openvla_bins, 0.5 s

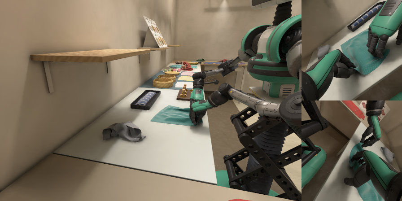R 286 68 991, 0 95 32, -26 31 -92, 63, tips 15 9 124, 20 86 124, 5 88 124, -13 85 122, -28 86 110. L 235 101 857, -4 88 48, 91 23 -33, 0, tips 15 -39 125, 20 -50 125, 4 -48 126, -13 -47 122, -28 -48 109. Base. Camera 406, 0 -94 -33

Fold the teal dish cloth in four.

135 119 155 128 128 128 161 128 128 128 129 122 130 127 124 129 128 128 128 128 128 128 128 128 128 128 128 128 0 128 128 128 128 128 128 128 128 128 128 128 128 128 128 128 128 128 128
